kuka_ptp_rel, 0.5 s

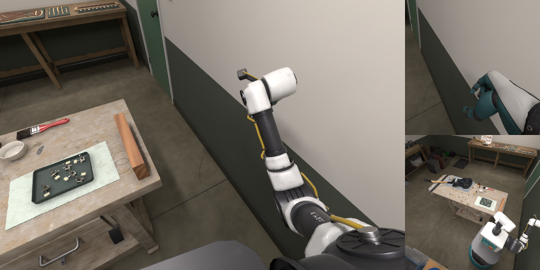R joints 26 23 108 2 -97 45, 521 -389 209, 17 9 -98, 72 -69 6, 22, tips 15 18 125, 15 66 126, 7 43 74, -10 40 66, -21 39 60. Torso joints 461. Base. Head -18 48. Camera 66 -29 661, 64 -20 -74, -31 -95 0

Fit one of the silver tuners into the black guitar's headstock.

PTP_REL {A1 7.60, A2 -12.27, A3 -25.01, A4 -23.79, A5 8.24, A6 29.57}
GRIP(10.1)
SET_thumb({thumb_x 0.0, thumb_y 7.4, thumb_z -0.5})
SET_index({index_x 0.1, index_y -3.3, index_z -0.3})
SET_little({little_x -0.2, little_y 0.0, little_z -1.0})
